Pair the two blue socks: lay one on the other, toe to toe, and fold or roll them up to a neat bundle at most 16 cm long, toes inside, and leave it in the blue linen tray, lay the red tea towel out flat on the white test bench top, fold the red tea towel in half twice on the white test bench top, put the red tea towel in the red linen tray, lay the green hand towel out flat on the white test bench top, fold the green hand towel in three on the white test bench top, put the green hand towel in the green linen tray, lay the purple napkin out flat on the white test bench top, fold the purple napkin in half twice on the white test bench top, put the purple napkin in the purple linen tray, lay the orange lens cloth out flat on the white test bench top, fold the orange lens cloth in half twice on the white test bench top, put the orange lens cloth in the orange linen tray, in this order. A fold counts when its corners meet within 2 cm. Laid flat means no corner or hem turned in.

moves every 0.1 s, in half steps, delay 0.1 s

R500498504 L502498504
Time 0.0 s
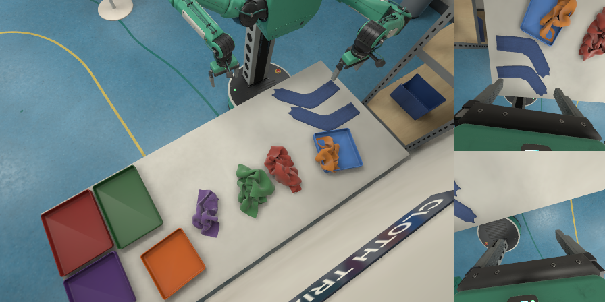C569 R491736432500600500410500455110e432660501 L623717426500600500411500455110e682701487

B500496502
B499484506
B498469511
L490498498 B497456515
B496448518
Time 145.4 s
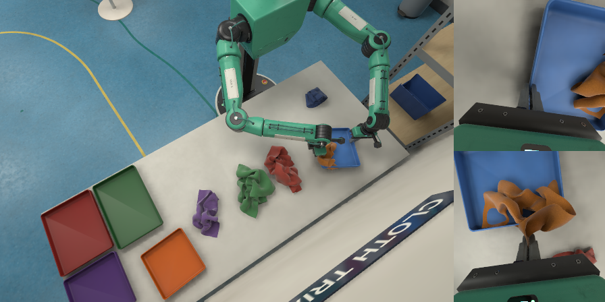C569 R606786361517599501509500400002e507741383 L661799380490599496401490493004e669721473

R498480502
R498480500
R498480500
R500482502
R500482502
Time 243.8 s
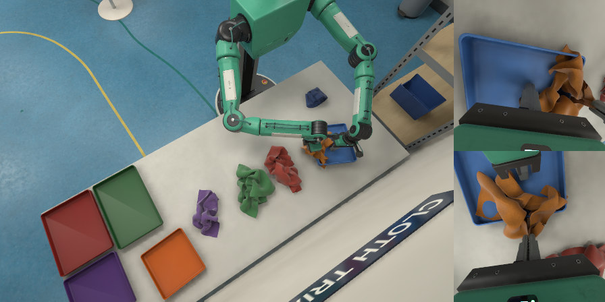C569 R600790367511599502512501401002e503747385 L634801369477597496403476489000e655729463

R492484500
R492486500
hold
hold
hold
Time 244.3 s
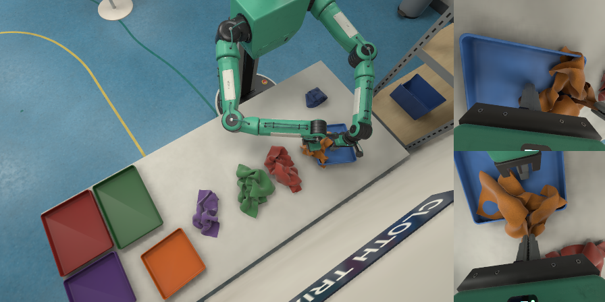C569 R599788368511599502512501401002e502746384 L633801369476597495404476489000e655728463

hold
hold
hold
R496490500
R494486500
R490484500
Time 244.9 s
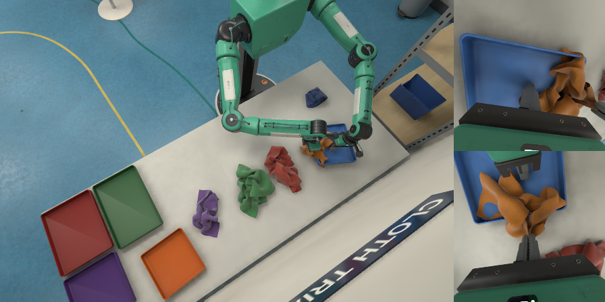C569 R599788367511599502512501401002e502746384 L633801369476597495404476489000e655728463

R488482500
R490482498
R492482498
hold
hold
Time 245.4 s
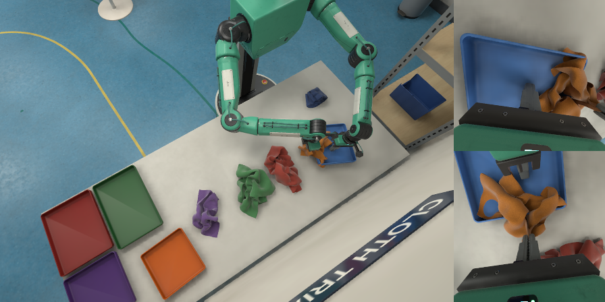C569 R598786367511599502513501401002e501746384 L633800369476597495404476489000e655728463

hold
hold
hold
hold
R494486500
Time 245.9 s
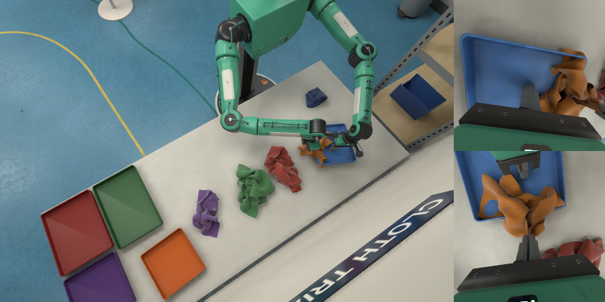C569 R598786367511599502512501401002e501746384 L633800369476597495404476489000e655728463

R492484500
R490480498
R488478498
R488480498
R490484500
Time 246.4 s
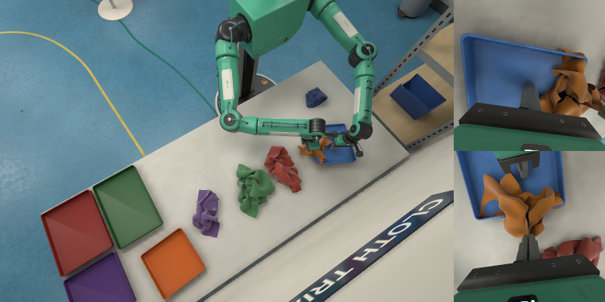C569 R596784367511599502512501401002e500745384 L633800369476597495404476489000e655728463

R494486500
hold
hold
hold
hold
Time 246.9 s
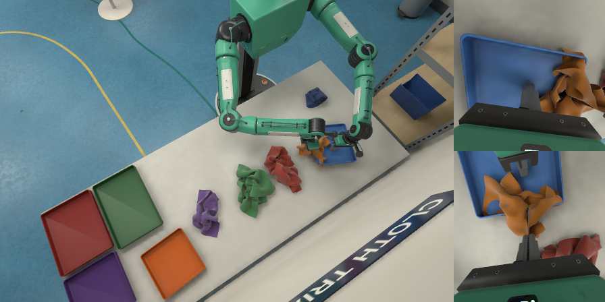C569 R596784367511599502512501401002e499745384 L633800369476597495404476489000e655728463

hold
R494488500
R492484500
R490480500
R488478498
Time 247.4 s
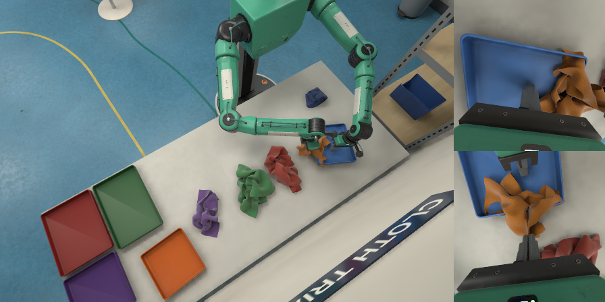C569 R596783367511599502512501401002e499744384 L633800369476597495404476489000e655728463

R488480498
R490482498
hold
R492486498
hold
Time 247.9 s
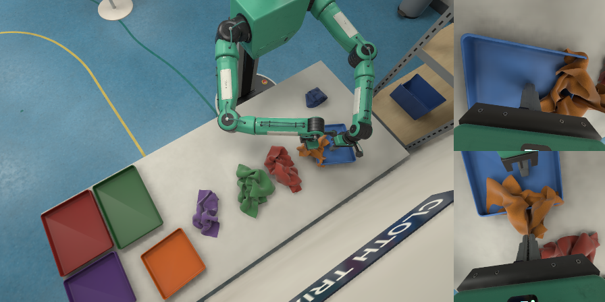C569 R594781367512599502513501401002e498744383 L632800369476597495404475489000e655728463

hold
hold
hold
hold
R492486498
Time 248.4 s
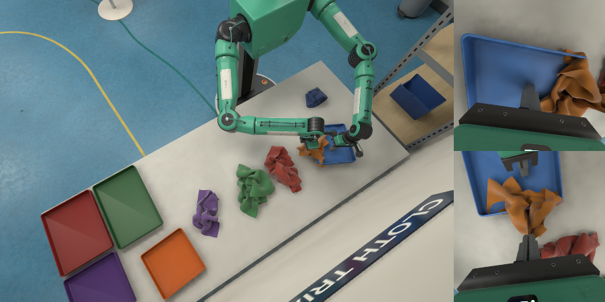C569 R594781367512599502513501401002e498744383 L632800369475597495404475489000e655728463

R490484498
R488480498
R486478498
R484478496
R486478496
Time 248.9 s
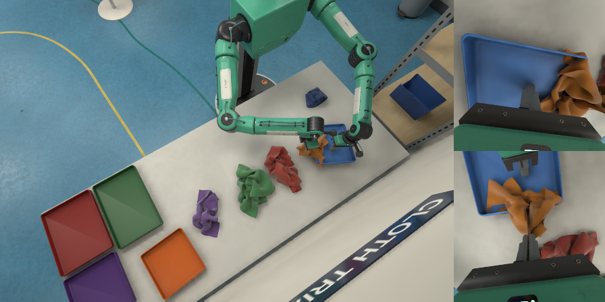C569 R594780367512599502513501401002e497743383 L632799369475597495404475489000e655728463

hold
hold
hold
hold
hold
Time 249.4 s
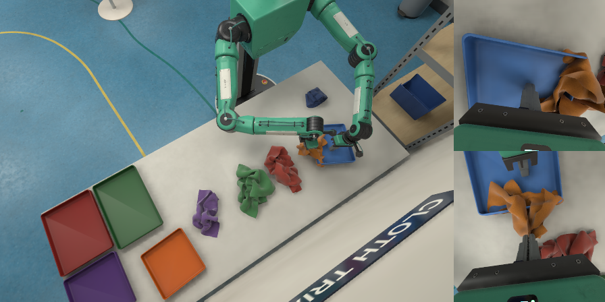C569 R593779367512599502513501401002e497743383 L632799369475597495404474489000e655728463

hold
hold
hold
hold
hold
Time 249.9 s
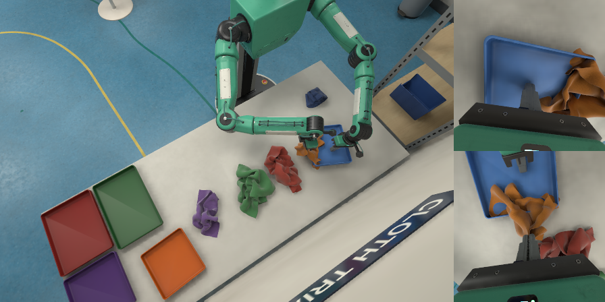C569 R592778366511599502512501401002e496742383 L634802369477597496403476489000e655729463

hold
hold
hold
hold
hold
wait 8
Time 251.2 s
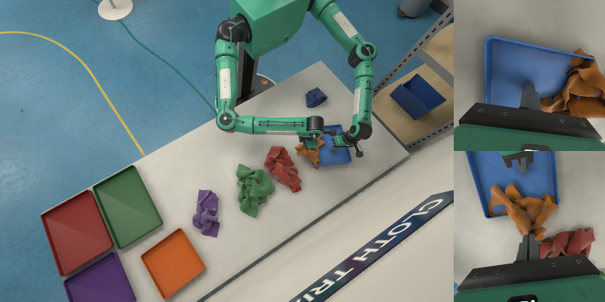C569 R592778366511599502512501401002e496742383 L634802369477597495403477489000e655729463

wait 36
R502494504
R506488504
R512482504
R516480504
R514482504
R510486502
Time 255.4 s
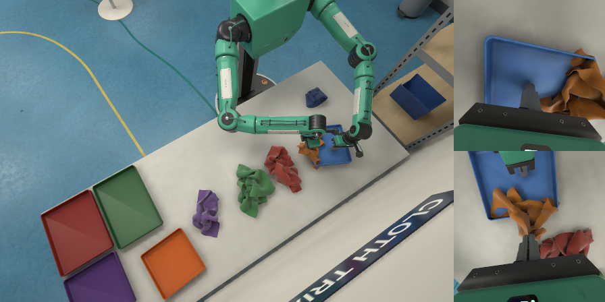C569 R594775367511599502512501401002e499741383 L634802369477597495403477489000e655729463

hold
R502492502
hold
hold
hold
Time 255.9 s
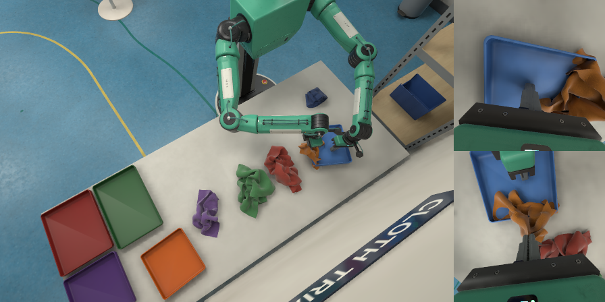C569 R596774367511599502512501401002e500740382 L634801369477597496403477489000e655729463

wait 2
R504490502
R508484504
R512478504
R514476504
R512478504
R510482502
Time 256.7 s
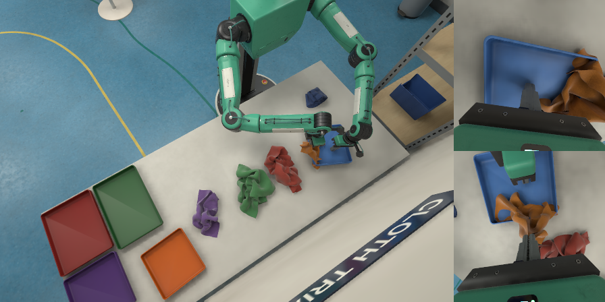C569 R598771367511599502512501401002e503739382 L634801369477597495403477489000e655728463

R506486502
hold
hold
R500490500
hold
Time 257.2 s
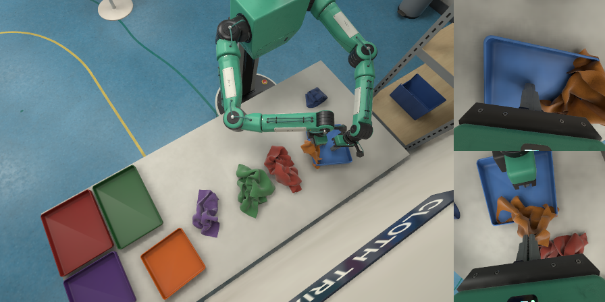C569 R599769368511599502512501401002e505738382 L634800369477597496403477489000e655728463

R500492502
hold
hold
R502492502
R504488502
R508482502
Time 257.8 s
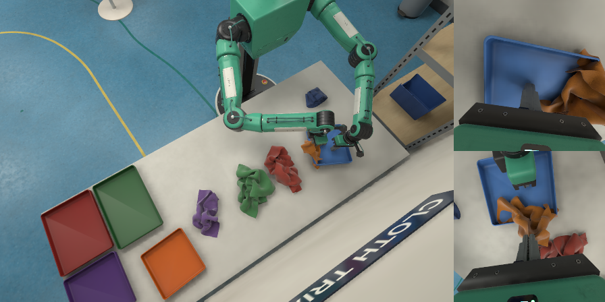C569 R600769368511599502512501401002e505738382 L634800369477597496403477489000e655728463

R512480502e514486498
R512480502e514486498
R510482502e512490500
hold
R502490500
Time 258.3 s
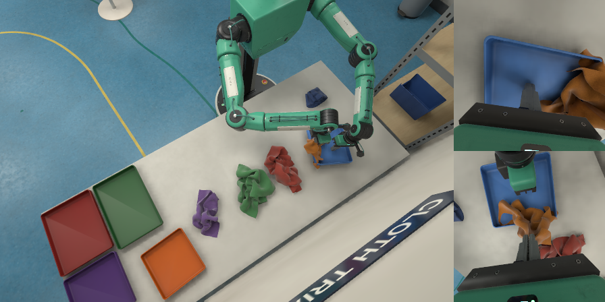C569 R602766368511599502512501401002e508736382 L634800369477597496403477489000e655728463

hold
hold
hold
hold
hold
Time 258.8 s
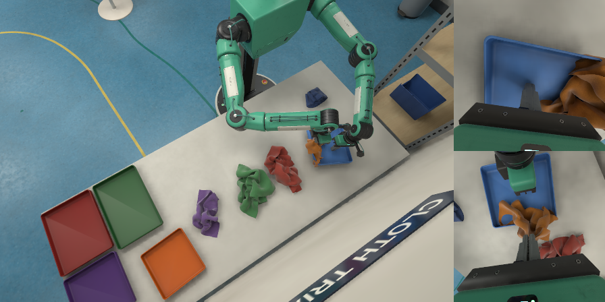C569 R602766367511599502512501401002e508735382 L634800369477597496403477489000e655728463

hold
hold
hold
R502490500
R502486498
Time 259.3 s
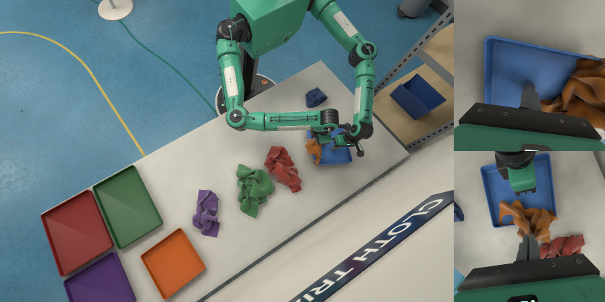C569 R602766367511599502512501401002e508735382 L634800369477597496403477489000e655728463

R504482496
R504480494
R504480494
R502482496
hold
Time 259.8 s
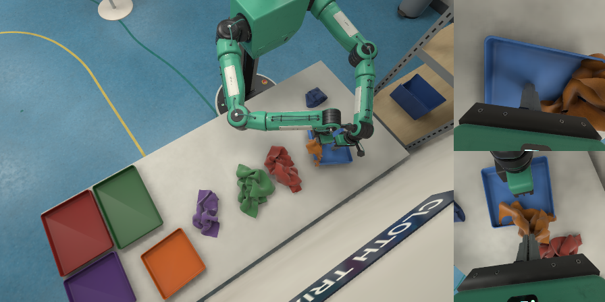C569 R603763366510599502512501401002e509734382 L634799369477597496403477489000e655727463

R500490498
hold
hold
hold
hold
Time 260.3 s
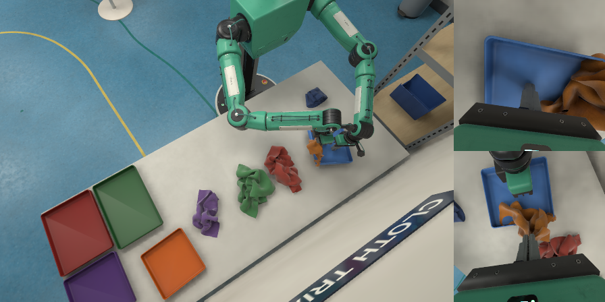C569 R603763366511599502512501401002e509734382 L634799369477597496403477489000e655727463

hold
R500488502
R500484502
R502482502
R502480502
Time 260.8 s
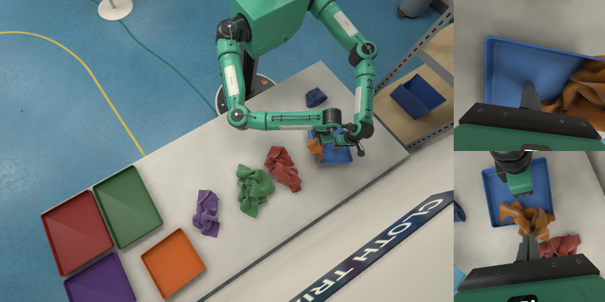C569 R603762366511599502512501401002e509733382 L634798369477597496403477489000e655727463

R500480502
R500480502
hold
hold
hold
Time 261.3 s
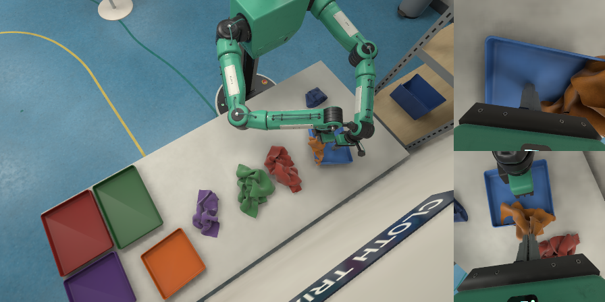C569 R603760366511599502512501401002e510732382 L634798369477597496403477489000e655727463

hold
hold
hold
R498486500
R498480498
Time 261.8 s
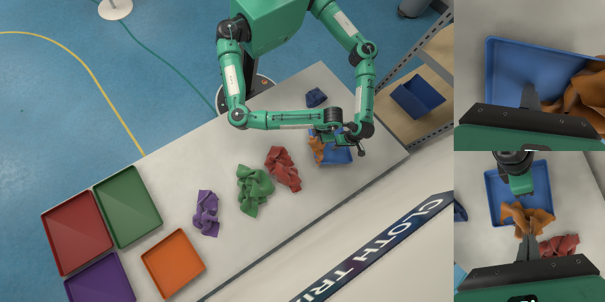C569 R603759366511599502512501401002e510732382 L634798369477597496403477489000e655727463

R498478498
R498478498
hold
hold
hold
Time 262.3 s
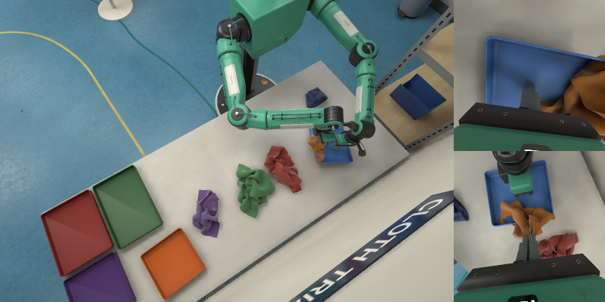C569 R603758366511599502512501401002e510731381 L635797369476597496404476489000e655727463

hold
L496536506
hold
R500486500
R502482502
R504478504
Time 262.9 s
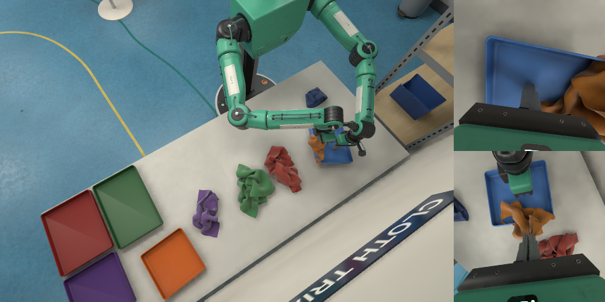C569 R603757366511599502512501401002e510731381 L635797369476597495404476489000e655727463

R506476504
R504478502
R502476500
hold
hold
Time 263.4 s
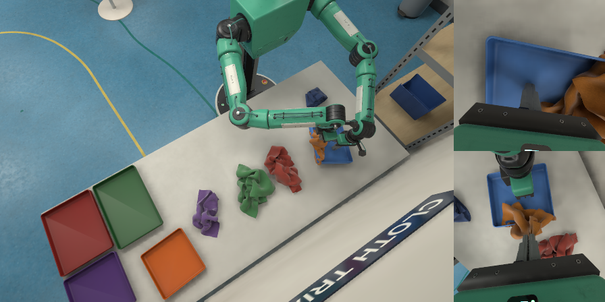C569 R604755366511599502512501401002e512730382 L634796369476597495404475489000e655727463

hold
hold
hold
hold
R500484502
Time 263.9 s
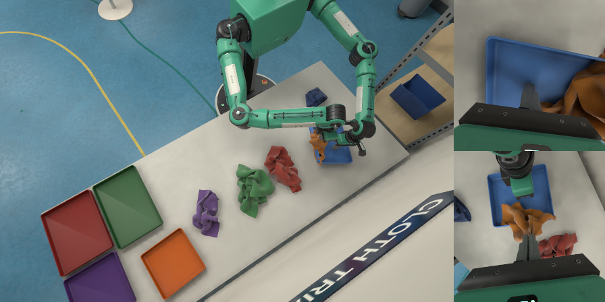C569 R604755366511599502512501401002e512730382 L634796369475597495404475489000e655727463

R502480502
R502478502
R502482502
R502486502
hold
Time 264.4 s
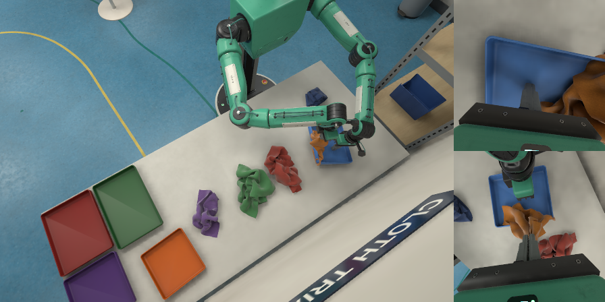C569 R605753366511599502512501401002e512729381 L634797369476597495404475489000e655727463

hold
hold
hold
hold
hold
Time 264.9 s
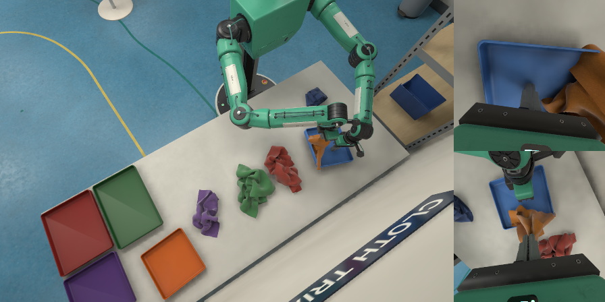C569 R605753366511599502512501401002e512729381 L634800369477597495404476489000e655728463

R502492502
R502490504
R504484504e504488500
R506482504e504478498
R506482504e504478498
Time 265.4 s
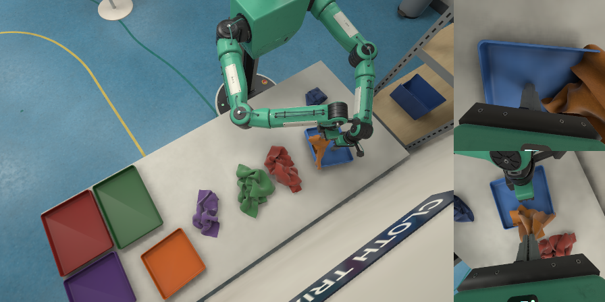C569 R605751367511599502512501401002e513726381 L634799369477597495403476489000e655728463

R506488504e504482500
Re502486500
R502492502
R500496502
hold
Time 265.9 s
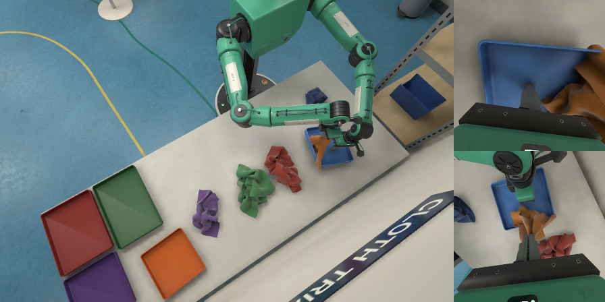C569 R606750367511599502512501401002e513724381 L634799369477597495403477489000e655728463

hold
hold
R502494502
hold
R502494502
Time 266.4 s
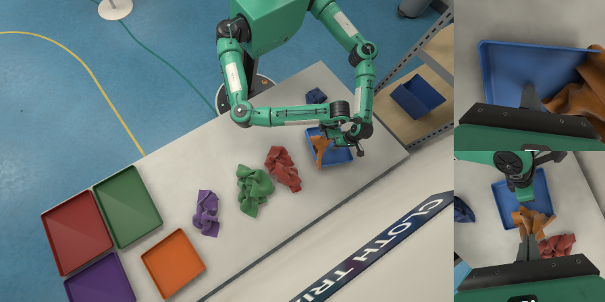C569 R606751367511599502512501401002e513724381 L634799369477597495403477489000e655728463

hold
hold
hold
hold
R500490500
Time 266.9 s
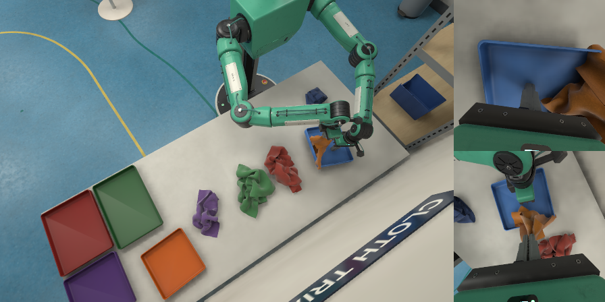C569 R606751367511599502512501401002e513724381 L634799369477597495403477489000e655728463

R500486498
R500482496
R500480496
R500482496
R500484496
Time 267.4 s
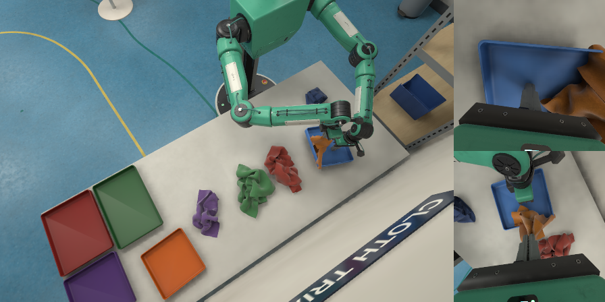C569 R606749366511599502512501401002e513723381 L634799369477597495403477489000e655727463

R500486498
hold
hold
hold
hold
